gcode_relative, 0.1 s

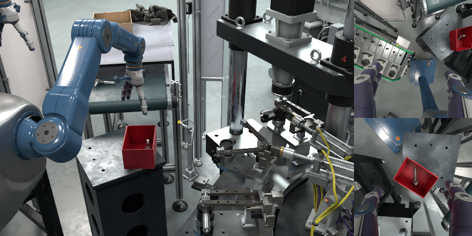R 637 -195 245, -7 5 -100, 62 79 -1, 126, tips 0 -75 145, 12 74 147, -12 74 147. L 547 225 487, 0 0 -100, 0 -100 0, 126, tips 0 75 145, 12 -74 147, -12 -74 147. Camera -598 -768 999, 81 26 -52, 29 -96 -4

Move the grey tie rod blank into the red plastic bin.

T1 G91 G1 X-0.6 Y0.4 Z1.7
